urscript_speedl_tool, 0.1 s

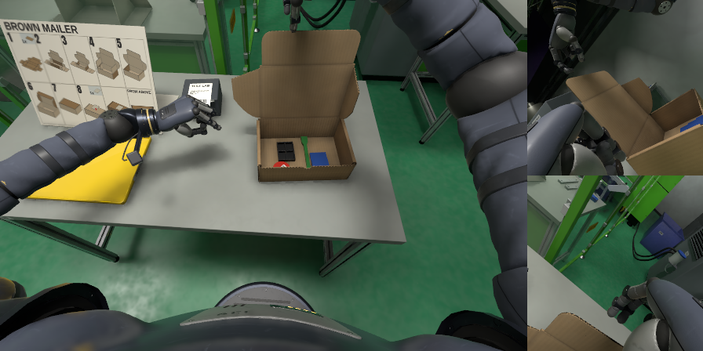R 59 236 529, 0 100 8, -3 -8 100, 42, tips 15 18 124, 24 76 125, 6 76 125, -10 40 66, -22 39 60. L -124 451 424, 67 70 24, -66 71 -24, 0, tips 22 -46 82, 17 -51 125, 6 -43 75, -10 -40 67, -22 -38 63. Camera 1391, 0 85 53, 100 0 0

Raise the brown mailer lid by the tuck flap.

speedl(in_tool([-0.005, 0.005, 0.016, 0.00, 0.00, 0.00]), a=5) # right
rq_move(141) # right
set_thumb([0.000, 0.000, 0.000]) # right
set_index([0.000, 0.000, 0.000]) # right
set_middle([0.000, 0.000, 0.000]) # right
set_ring([0.000, 0.000, 0.000]) # right
set_little([0.000, 0.000, 0.000]) # right
speedl(in_tool([-0.032, -0.005, -0.006, 0.13, 0.05, -0.28]), a=5) # left
rq_move(255) # left
set_thumb([0.000, 0.000, 0.000]) # left
set_index([0.000, 0.010, -0.004]) # left
set_middle([0.000, 0.000, 0.000]) # left
set_ring([0.000, 0.000, 0.000]) # left
set_little([0.000, 0.000, 0.000]) # left
